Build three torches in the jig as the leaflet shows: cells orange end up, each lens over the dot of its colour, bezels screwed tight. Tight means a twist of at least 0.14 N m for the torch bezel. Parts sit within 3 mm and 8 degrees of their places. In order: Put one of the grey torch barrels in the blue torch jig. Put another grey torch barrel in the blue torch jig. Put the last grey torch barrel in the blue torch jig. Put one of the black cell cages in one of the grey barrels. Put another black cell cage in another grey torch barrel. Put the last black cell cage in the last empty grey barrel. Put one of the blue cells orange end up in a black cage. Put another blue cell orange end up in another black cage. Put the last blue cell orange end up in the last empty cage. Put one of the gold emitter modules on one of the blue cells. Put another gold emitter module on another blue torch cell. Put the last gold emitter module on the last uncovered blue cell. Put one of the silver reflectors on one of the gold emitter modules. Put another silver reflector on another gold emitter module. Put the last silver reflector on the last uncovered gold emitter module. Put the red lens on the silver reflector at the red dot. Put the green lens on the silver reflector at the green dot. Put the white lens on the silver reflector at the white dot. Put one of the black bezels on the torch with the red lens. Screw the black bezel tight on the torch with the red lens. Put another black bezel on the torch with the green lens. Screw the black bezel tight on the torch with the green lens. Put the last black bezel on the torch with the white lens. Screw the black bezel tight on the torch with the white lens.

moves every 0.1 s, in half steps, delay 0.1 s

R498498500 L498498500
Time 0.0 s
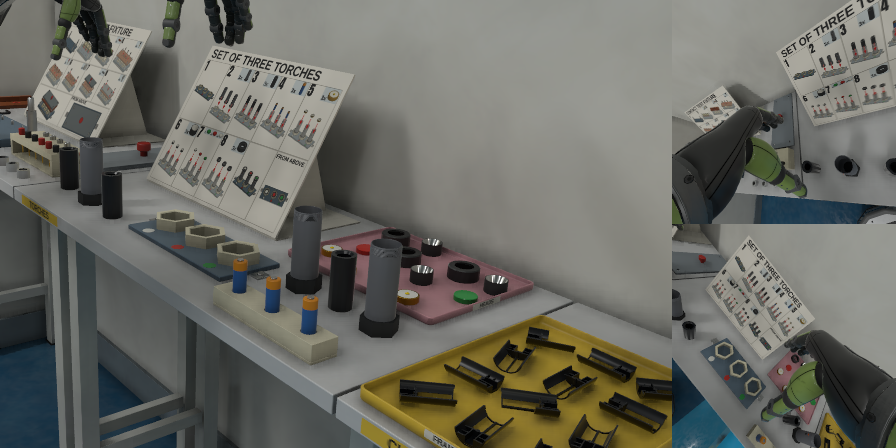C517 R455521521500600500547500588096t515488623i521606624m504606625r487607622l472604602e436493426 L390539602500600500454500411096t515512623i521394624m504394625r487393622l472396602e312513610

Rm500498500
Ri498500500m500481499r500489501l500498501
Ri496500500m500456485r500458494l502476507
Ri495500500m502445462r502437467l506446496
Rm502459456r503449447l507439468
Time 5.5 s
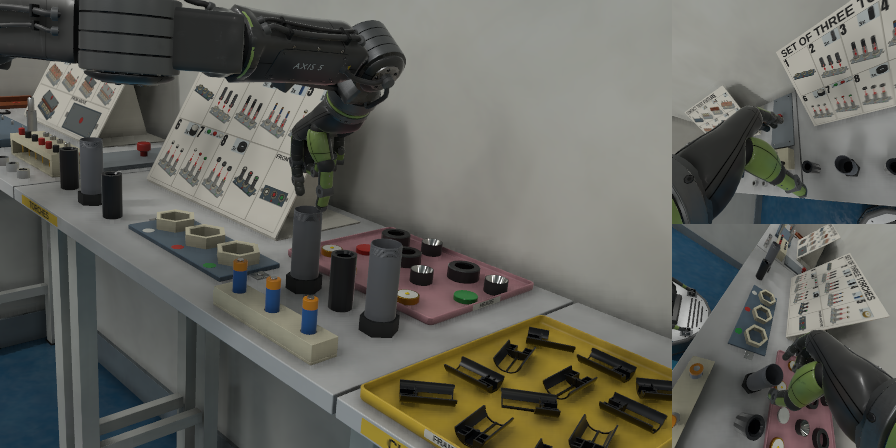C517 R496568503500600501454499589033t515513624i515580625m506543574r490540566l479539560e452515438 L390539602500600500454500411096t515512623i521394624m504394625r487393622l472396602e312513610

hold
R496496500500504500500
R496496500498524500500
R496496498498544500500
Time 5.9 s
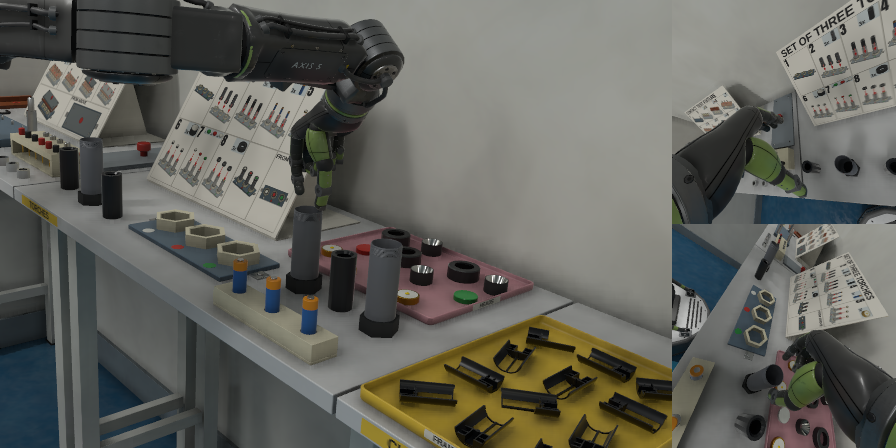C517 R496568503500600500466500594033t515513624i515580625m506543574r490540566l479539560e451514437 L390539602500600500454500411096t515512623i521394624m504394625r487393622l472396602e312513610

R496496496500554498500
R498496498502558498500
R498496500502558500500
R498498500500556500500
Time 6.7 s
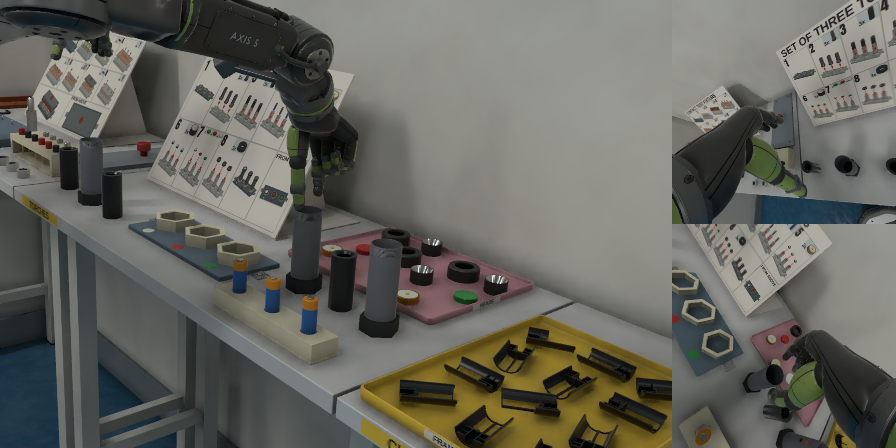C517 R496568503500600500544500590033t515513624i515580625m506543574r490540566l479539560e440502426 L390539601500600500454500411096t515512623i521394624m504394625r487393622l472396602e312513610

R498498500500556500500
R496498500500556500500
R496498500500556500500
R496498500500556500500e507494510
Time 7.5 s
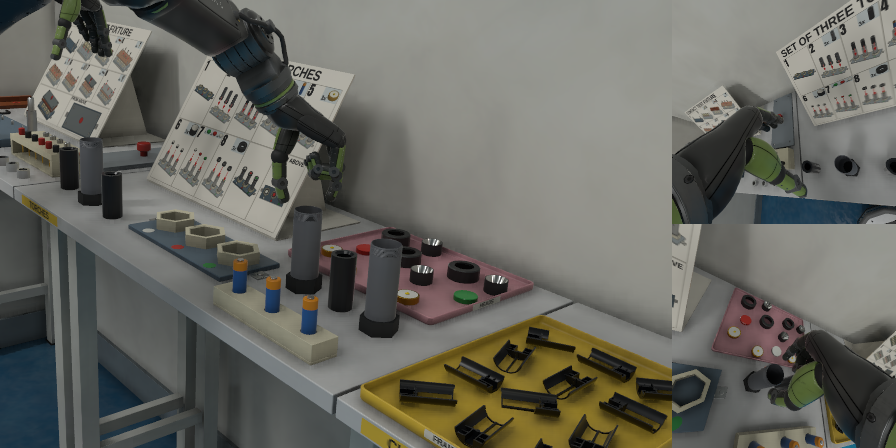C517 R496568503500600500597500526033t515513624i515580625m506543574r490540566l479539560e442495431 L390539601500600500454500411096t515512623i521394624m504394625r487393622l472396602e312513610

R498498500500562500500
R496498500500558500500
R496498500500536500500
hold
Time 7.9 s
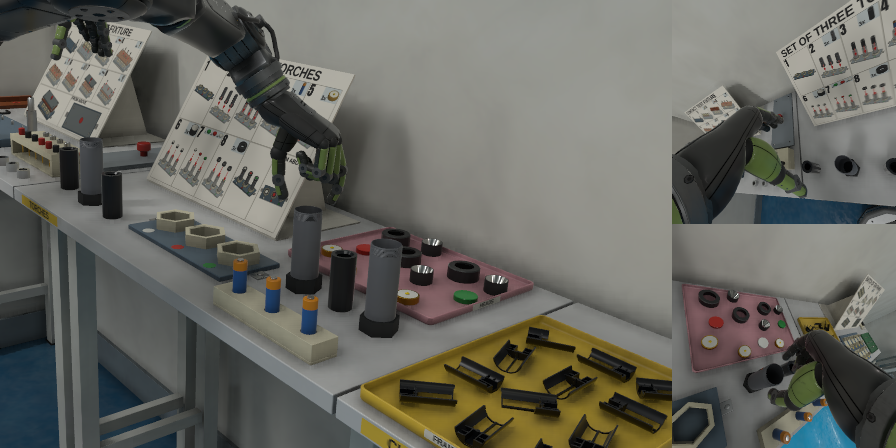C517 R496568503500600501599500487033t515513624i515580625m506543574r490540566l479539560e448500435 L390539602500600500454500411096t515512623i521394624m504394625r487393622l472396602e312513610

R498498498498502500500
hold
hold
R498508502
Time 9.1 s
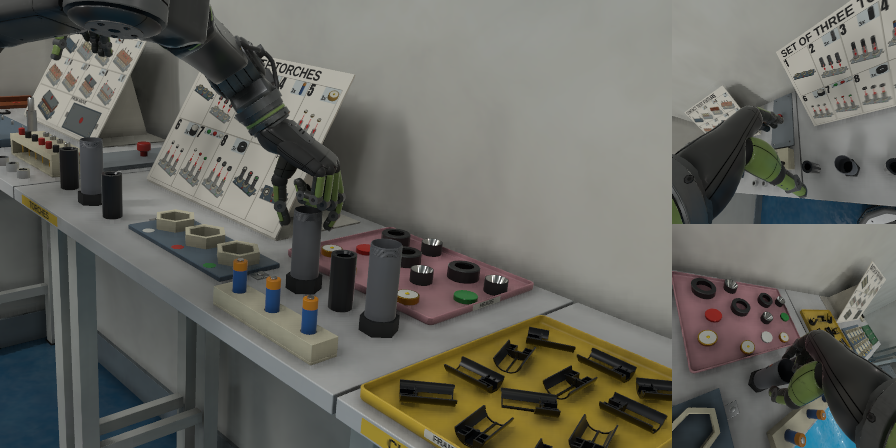C517 R496578504500600500599500487027t515517624i515576625m506543574r490540566l478539559e450503438 L390539601500600500454500411096t515512623i521394624m504394625r487393622l472396602e312513610

Rr499500500
Rt500502501i500497501r500500501
Rt500503500i500496500
R496490500t500504500i500501500m499500500
R496482500500498500500t500505499i501495499r500500499
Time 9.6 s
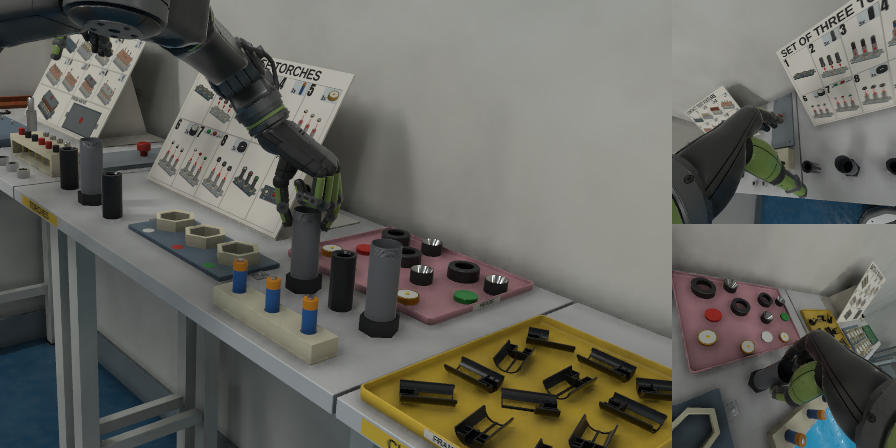C517 R496577504500600500599500487021t515522625i515572626m507543574r490540567l479539560e450503438 L390539601500600500454500411096t515512623i521394624m504394625r487393622l472396602e312513610

R492466504500488500500t500511498i501488498m500500497r500500497l500500498
R486454509500476500500t501516496i502481495l500500497
R479458515502462500500m500500497r500500497
R473468519502450500500t501517496i502482495m500500497r500500497l501500497
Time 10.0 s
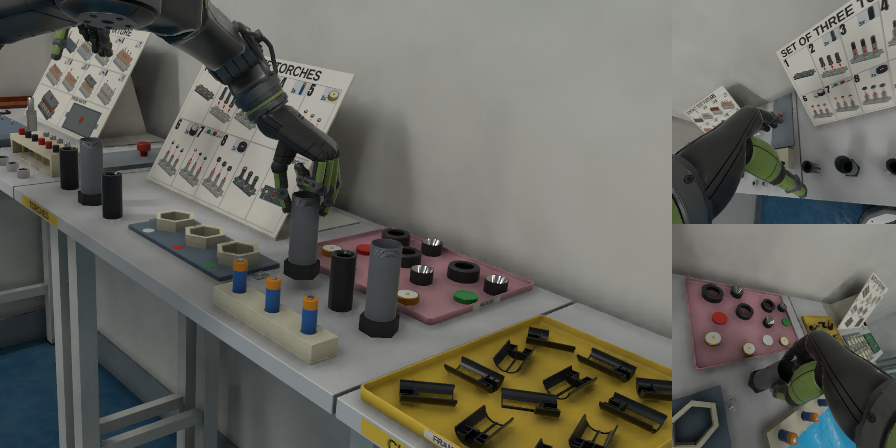C517 R495570505500600500600500500019t515523624i515570625m507543572r490540564l479539557e446499434 L390539601500600500454500411096t515512623i521394624m504394625r487393622l472396602e312513610

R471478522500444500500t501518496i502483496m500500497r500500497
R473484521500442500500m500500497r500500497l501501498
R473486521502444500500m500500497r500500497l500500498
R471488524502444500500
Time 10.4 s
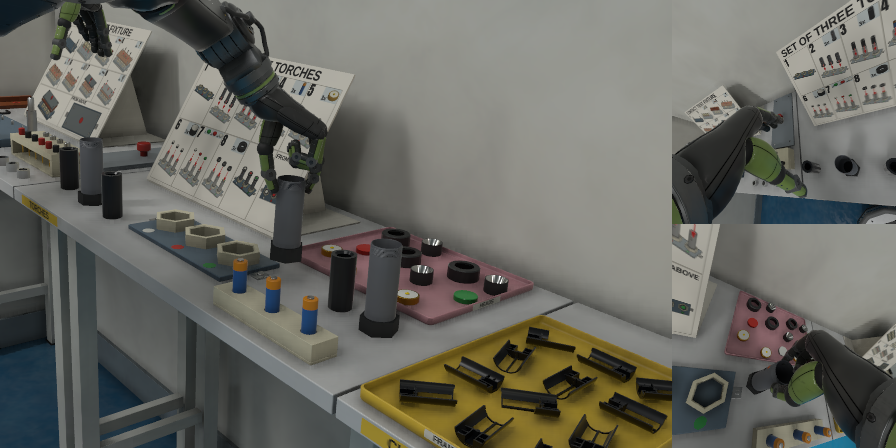C517 R489566510500600500591500541019t515523624i515570625m507543568r490540560l479540555e442494431 L390539601500600500454500411096t515512623i521394624m504394625r487393622l472396602e312513610

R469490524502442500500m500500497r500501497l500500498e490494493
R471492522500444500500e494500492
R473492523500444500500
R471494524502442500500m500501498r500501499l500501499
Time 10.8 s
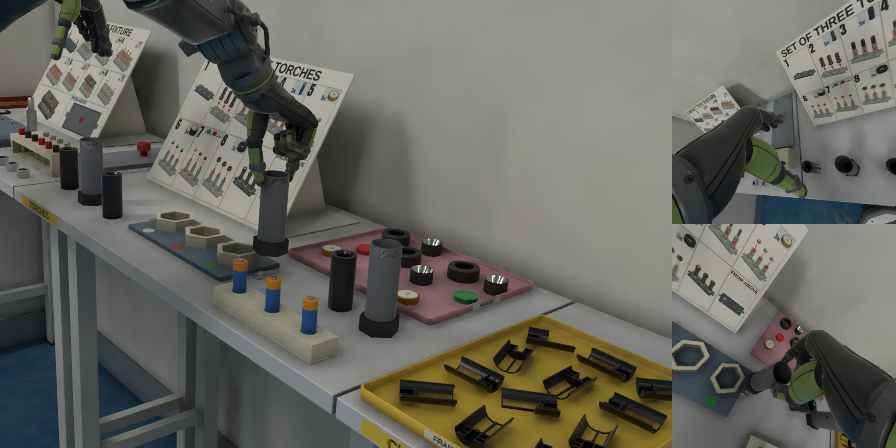C517 R483565515500600499566501575019t515523624i515570625m507543565r490541557l479540552e440493430 L390539601500600500454500411096t515512623i521394624m504394625r487393622l472396602e312513610

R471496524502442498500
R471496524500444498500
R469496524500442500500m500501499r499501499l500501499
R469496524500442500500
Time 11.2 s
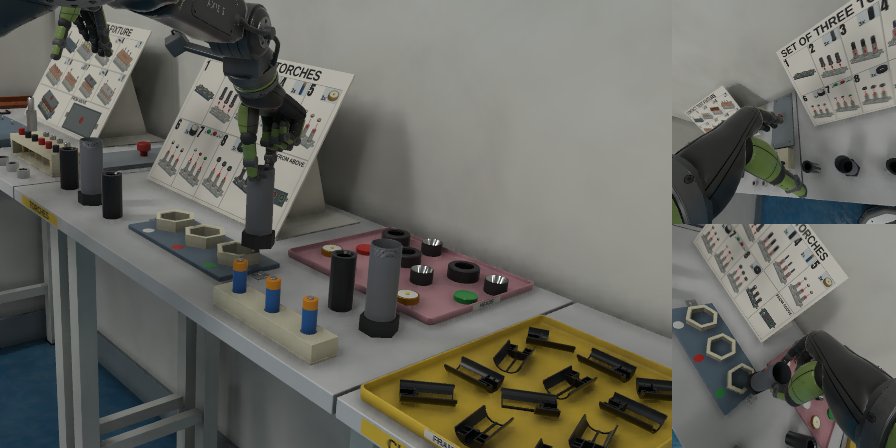C517 R477565521500600500527500596020t515523624i515570625m507545563r490541557l478541552e444500431 L390539601500600500454500411096t515512623i521394624m504394625r487393622l472396602e312513610

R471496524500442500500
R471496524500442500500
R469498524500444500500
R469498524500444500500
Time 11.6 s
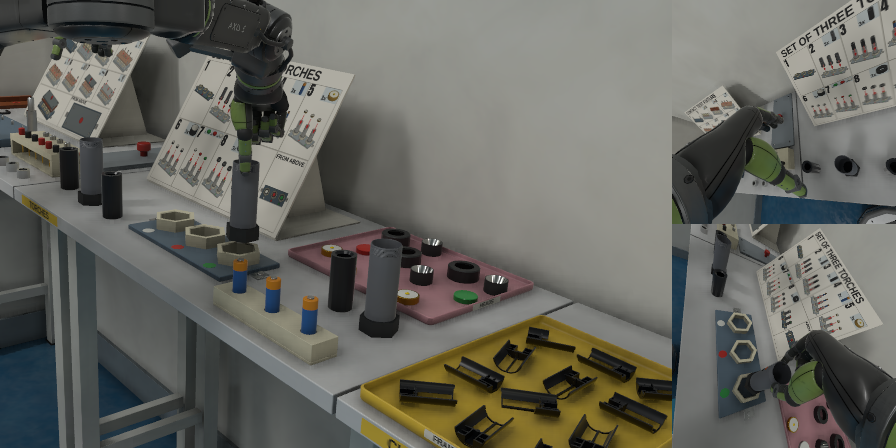C517 R471564526500600500484500599020t515523624i515570625m506545563r490542556l478542551e450508436 L390539601500600500454500411096t515512623i521394624m504394625r487393622l472396602e312513610

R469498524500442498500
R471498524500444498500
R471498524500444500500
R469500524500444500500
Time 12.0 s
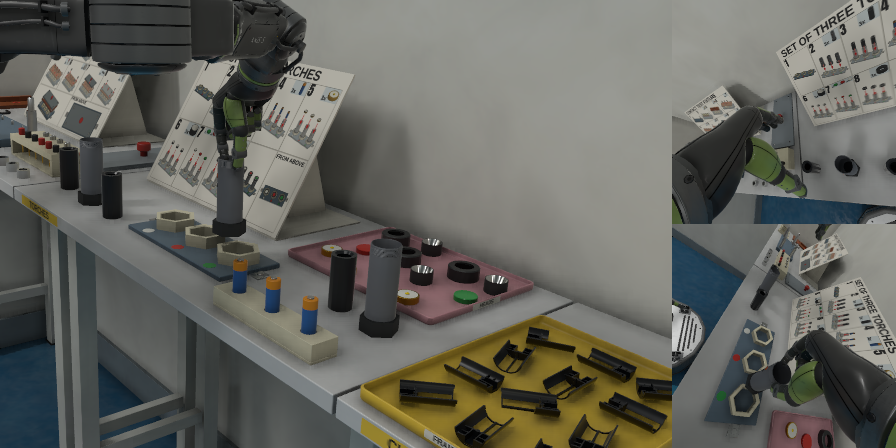C517 R465565532500600500443500582020t515523624i515570625m506545563r490542556l478542551e457516446 L390539602500600500454500411096t515512623i521394624m504394625r487393622l472396602e312513610

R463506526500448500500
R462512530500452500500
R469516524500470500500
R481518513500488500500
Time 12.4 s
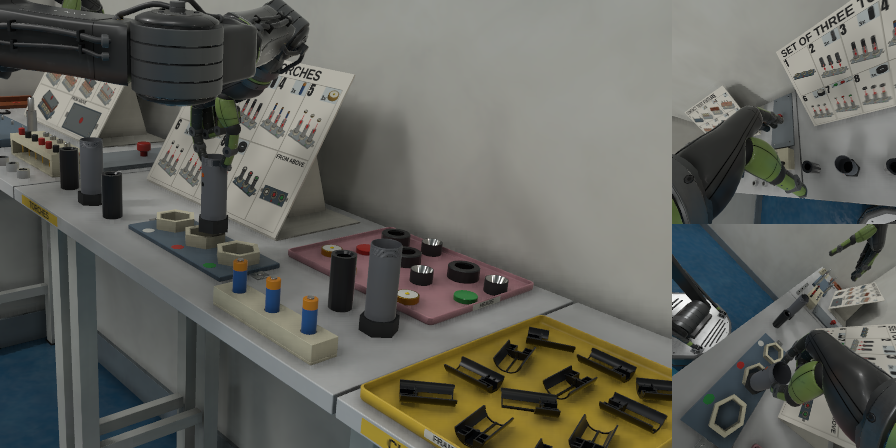C517 R458567538500600500417500555020t515523624i515570625m506545563r490542556l478542551e462523457 L390539602500600500454500411096t515512623i521394624m504394625r487393622l472396602e312513610

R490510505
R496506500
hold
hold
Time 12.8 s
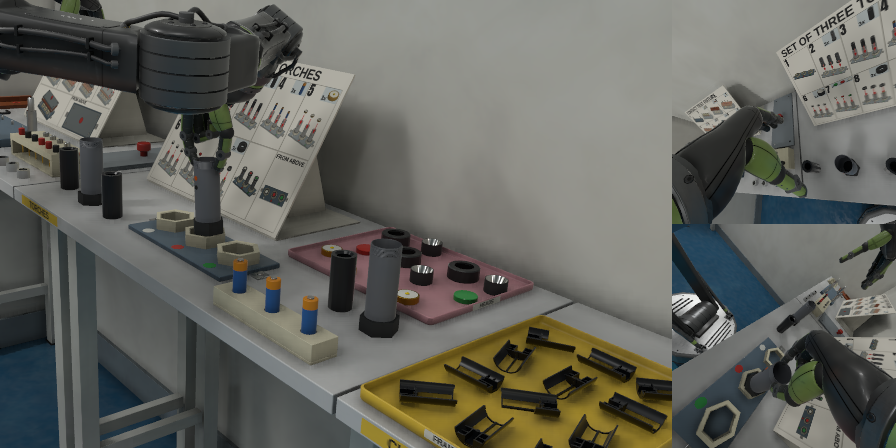C517 R456568539500600500415500553020t515523624i515570625m506545563r490542556l478542551e462524458 L390538601500600500454500411096t515512623i521394624m504394625r487393622l472396602e312513610

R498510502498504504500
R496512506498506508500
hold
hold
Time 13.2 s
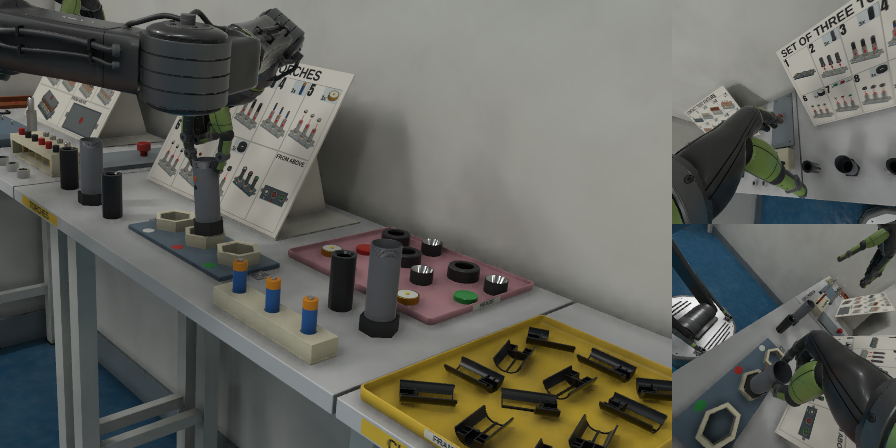C517 R456569540497600500416497555020t515523624i515570625m506545563r490542556l478542551e462524459 L390539601500600500454500411096t515512623i521394624m504394625r487393622l472396602e312513610

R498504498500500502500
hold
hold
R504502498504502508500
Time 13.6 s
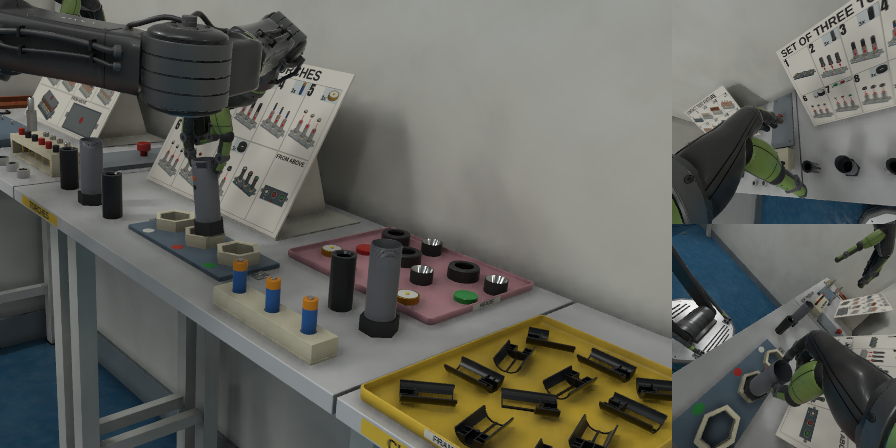C517 R456569540496600500416497554020t515523624i515570625m506545563r490542556l478542551e462524459 L390539601500600500454500411096t515512623i521394624m504394625r487393622l472396602e312513610

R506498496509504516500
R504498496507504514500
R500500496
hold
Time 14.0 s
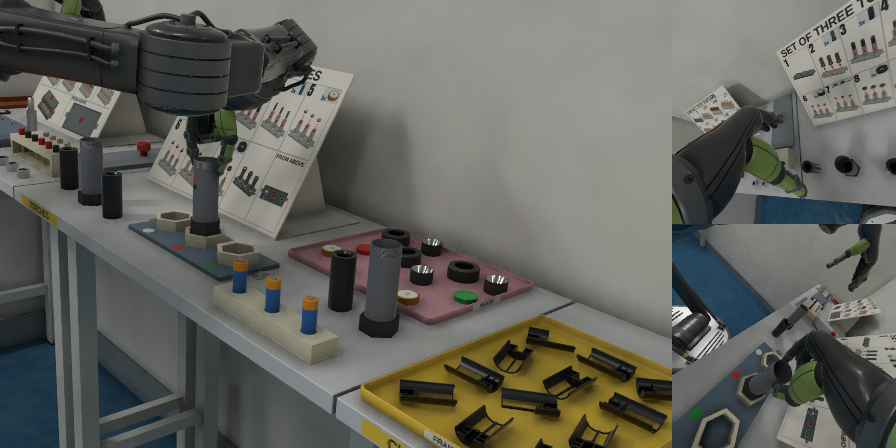C517 R457569540488599504418488555020t515523624i515570625m506545563r490542556l478542551e462524457 L391539601499600500454500411096t515512623i521394624m504394625r487393622l472396602e312513610

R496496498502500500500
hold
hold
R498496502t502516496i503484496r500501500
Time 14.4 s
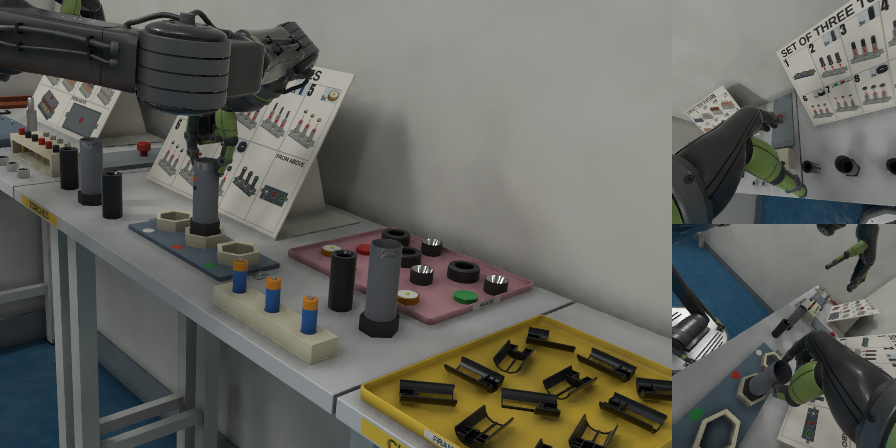C517 R457569540488599505418487555020t515523624i515570625m506545563r490542556l478542551e462524457 L390539601500600500454500411096t515512623i521394624m504394625r487393622l472396602e312513610

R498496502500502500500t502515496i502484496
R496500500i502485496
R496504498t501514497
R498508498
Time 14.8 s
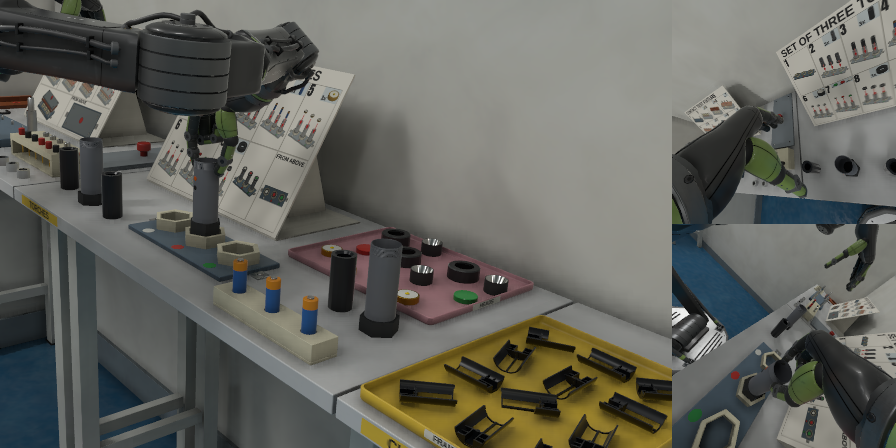C517 R457570540488599505418488556020t515523624i515570625m506545563r490543556l478542551e462524457 L390539602500600500454500411096t515512623i521394624m504394625r487393622l472396602e312513610

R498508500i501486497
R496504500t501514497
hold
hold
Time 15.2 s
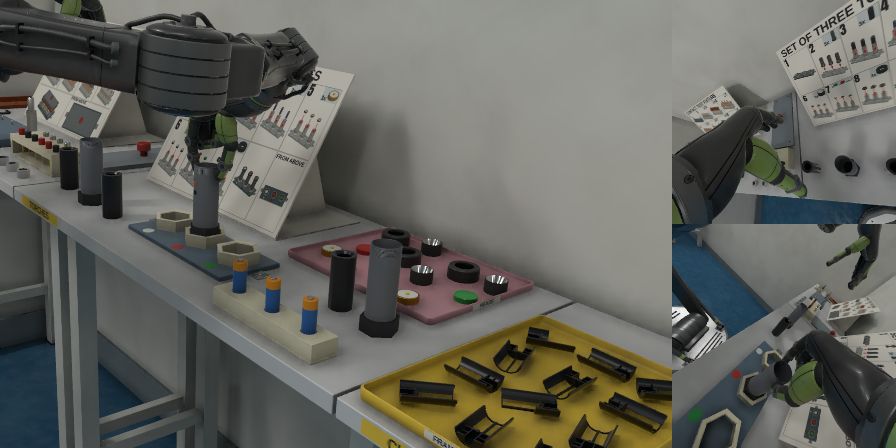C517 R457571540488599505418487556020t515522624i514570625m506545563r490543556l478542551e462524457 L390539601500600500454500411096t515512623i521394624m504394625r487393622l472396602e312513610

R496504498
R496510498
R496512498502500498500
R496510500t501510498i502490498
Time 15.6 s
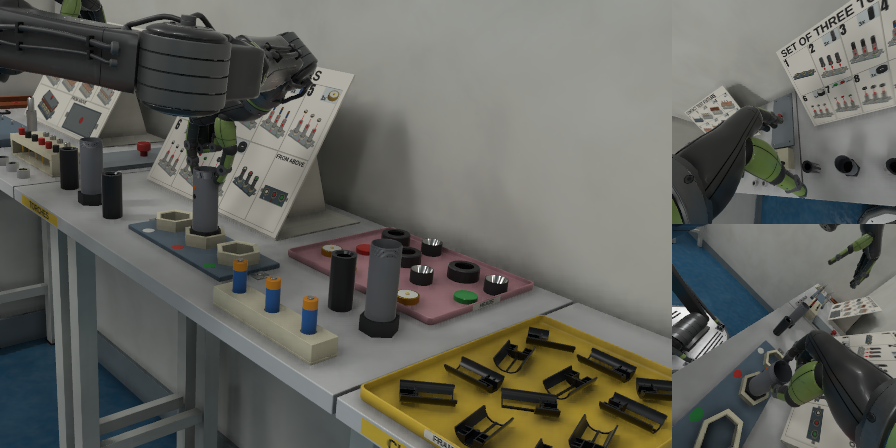C517 R456573540489599505418488556020t515522624i514570625m506545563r490543556l478542551e462524456 L390539601500600500454500411096t515512623i521394624m504394625r487393622l472396602e312513610

R496508498500500498500t500503500i500497500
R496508500t500499500i500501500
Rt500497500i500503500
R498498500t500495500i500505500
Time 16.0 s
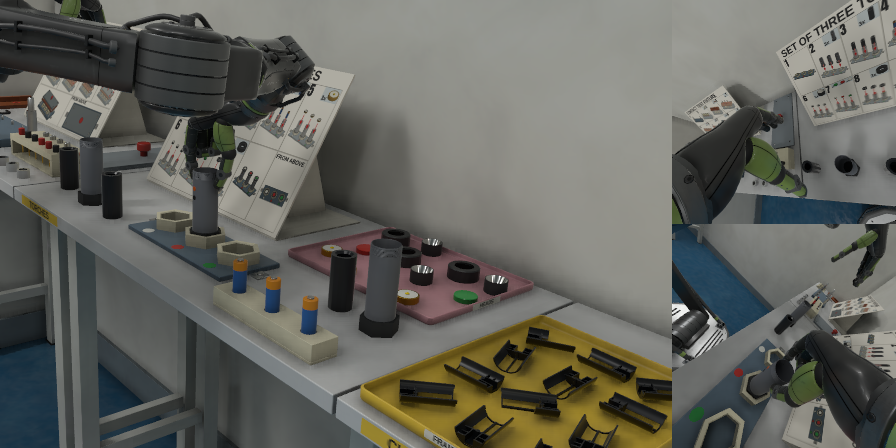C517 R456575540489599505418488556024t515520624i514572626m506545563r490543556l478542551e462524457 L390539602500600500454500411096t515512623i521394624m504394625r487393622l472396602e312513610

R498482498t500493500i500508500m500499505r500499502l500499504
R498466498t500495500i500506500m500498507r500497504l500499503
R500452496i501504500m500498507r500498506l501498506
R507446488500504500500m500500506r500499504l501499504
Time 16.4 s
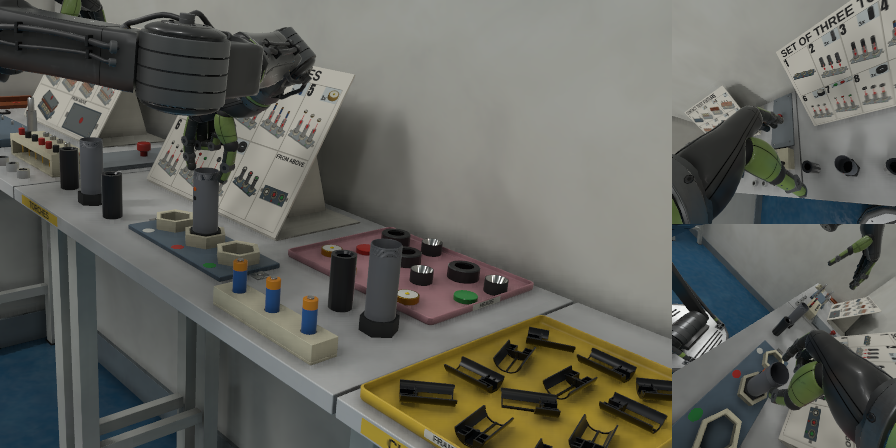C517 R457569539489599505418488556032t515514624i515579626m506543569r490540560l478540555e461523456 L390539601500600500454500411096t515512623i521394624m504394625r487393622l472396602e312513610

R526456469500514498500m500500505l500500503
R547468449500526498500r500500502l500500502
R559480437498540498500r500500502
R561490433498552498500r500500502e460452430
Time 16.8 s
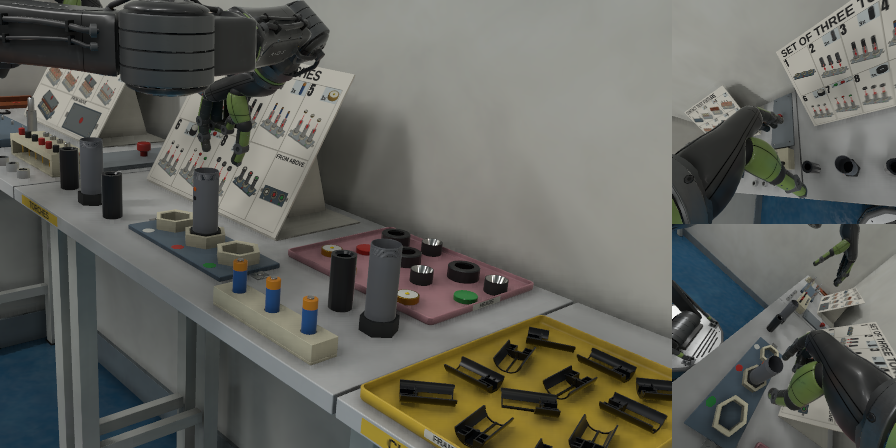C517 R466562530492599506430490571033t515514624i515580626m506543574r490540564l478539558e457515446 L390539601500600500454500411096t515512623i521394624m504394625r487393622l472396602e312513610

R561496433498556498500r500500502l501500501e459456438
R563498435496556496500r500500502
R563500437496556496500
R563500435496556498500
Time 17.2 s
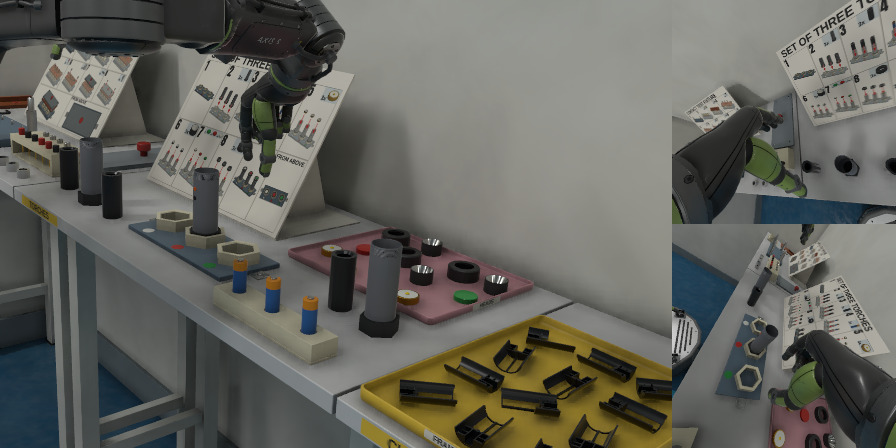C517 R480562515496600507466492594033t515514624i515580626m506543574r490540566l479539559e447506433 L390539601500600500454500411096t515512623i521394624m504394625r487393622l472396602e312513610

R563498435496556498500
R561498435496556496500
R561498435496556498500
R563498435496554498500
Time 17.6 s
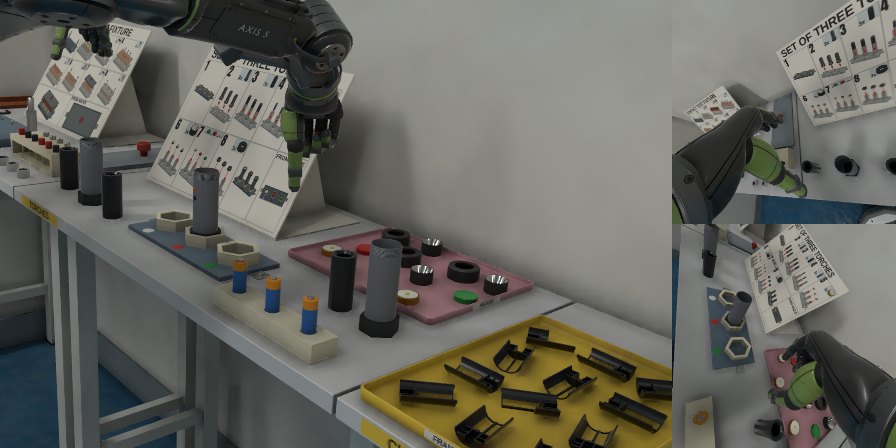C517 R495562500499600505509495599033t515514624i515580626m506543574r490540566l479539559e440499427 L390539601500600500454500411096t515512623i521394624m504394625r487393622l472396602e312513610

R563500435496554498500
R563500435496556500500
R563500435496556500500e494470508
R563504435496552500500e501472514
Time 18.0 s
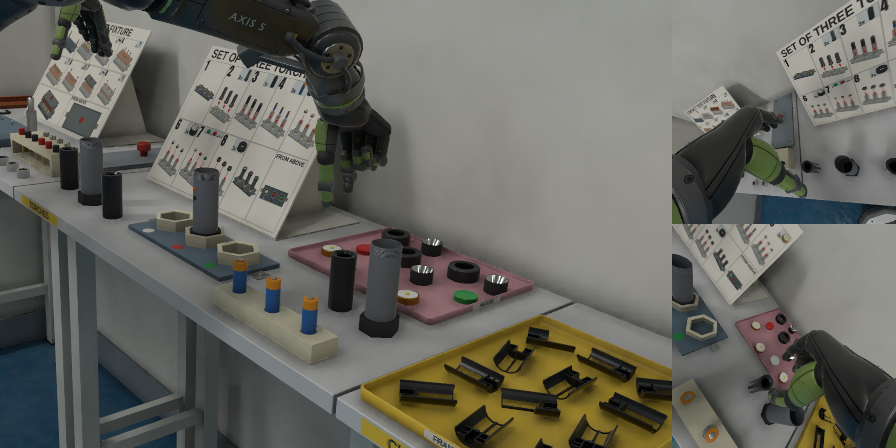C517 R511563483500600502554499584033t515514624i515580626m506543574r490540566l479539559e437494427 L390539601500600500454500411096t515512623i521394624m504394625r487393622l472396602e312513610

R557510441496540500500
R549516447496526500500
R532522466498514500500
R517520483
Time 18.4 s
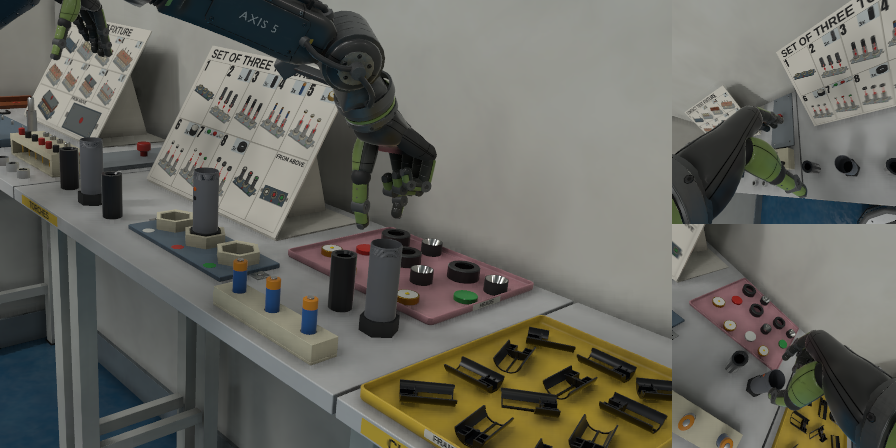C517 R520566474499600500568500574033t515514624i515580626m506543574r490540566l479539559e440494429 L390539601500600500454500411096t515512623i521394624m504394625r487393622l472396602e312513610

R506510494
R498500498
hold
hold
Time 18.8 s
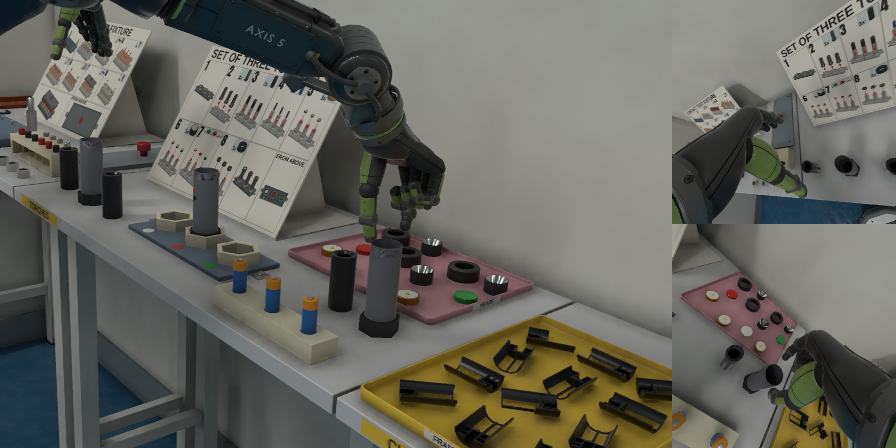C517 R521568473500600500568500573033t515514624i515580626m506543574r490540566l479539559e440496429 L390539601500600500454500411096t515512623i521394624m504394625r487393622l472396602e312513610

R496508500
R496520502
R496530502
R498532502
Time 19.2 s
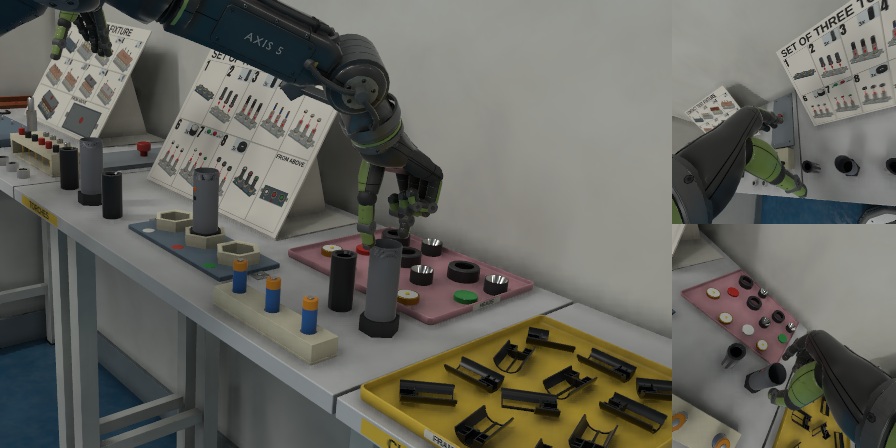C517 R521574473500600500568500574033t515514624i515580626m506543574r490540566l479539559e441497429 L390539601500600500454500411096t515512623i521394624m504394625r487393622l472396602e312513610

R498526502
R498518500t500506500i500494500
R496508500t500502500i500498500
R496502500t500508499i500492499m500500499r500500499l500500499
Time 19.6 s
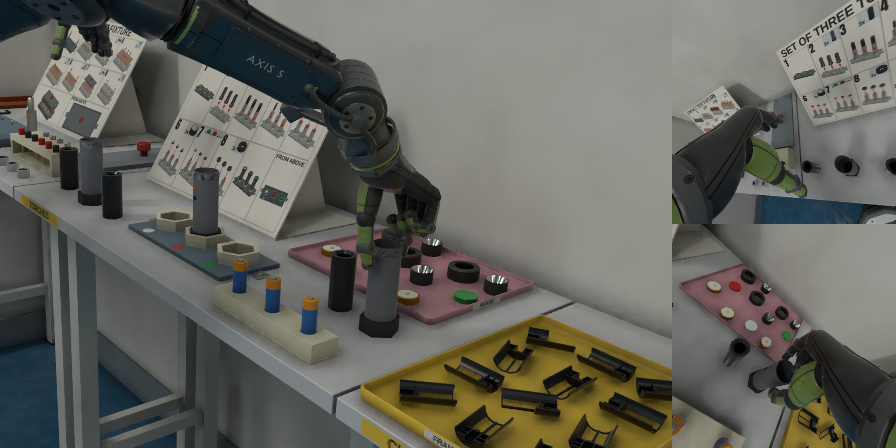C517 R521577474500600500568500574028t515517624i515576626m506543574r490540566l479539559e442499429 L390539601500600500454500411096t515512623i521394624m504394625r487393622l472396602e312513610

Rt500504500i500494500m500500501r500500501l500500501
Rr500500501
Rt500503500i500496500m500500501r500500501l500500501
Rt500504500i500500499
R498492500t500505499i500493498m500500499r500500499l500500499
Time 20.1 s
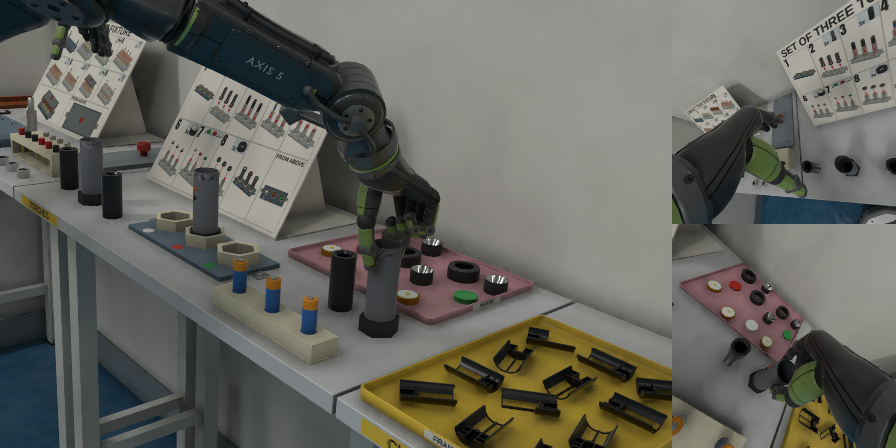C517 R521577474500600500568500574021t515521624i515571626m507543575r490540567l479539560e442499429 L390539601500600500454500411096t515512623i521394624m504394625r487393622l472396602e312513610

R498482500t500511498i501487497m500500497r500500497l500500497
R496462498500498498500t501516496i502481495l501500497
R494444500500492498500i502483496m500500497r500500497
R492422504500476500500t501517496m500500497r500500497l501501497
